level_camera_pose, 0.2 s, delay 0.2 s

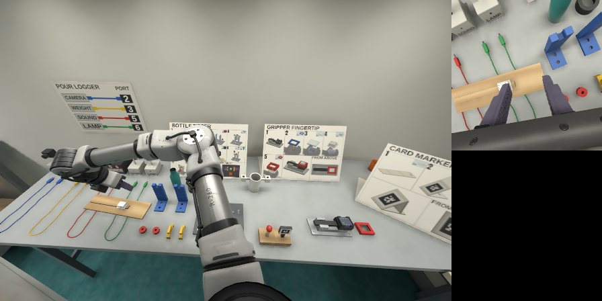R -403 508 405, 10 92 37, 97 0 -25, 47. Base. Head 20 39. Camera 689, 0 63 78, 100 0 0
R399627351510592537597500475047 B500500500 E500500

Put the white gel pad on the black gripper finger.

R381639351508592538598500479047 E499500
